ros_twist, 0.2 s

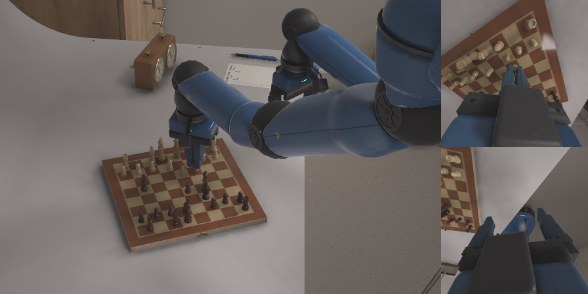R 584 -102 877, 0 0 -100, 0 -100 0, 94. L 676 96 796, 4 -8 -100, -86 -50 0, 8. Camera -325 885 1808, 60 -52 -61, -64 -77 2

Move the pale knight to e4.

right_twist: {linear: {x: 0.000, y: 0.000, z: 0.000}, angular: {x: 0.00, y: 0.00, z: 0.00}}
right_gripper: {position: 0.094}
left_twist: {linear: {x: -0.001, y: 0.005, z: 0.018}, angular: {x: 0.00, y: 0.00, z: 0.00}}
left_gripper: {position: 0.006}
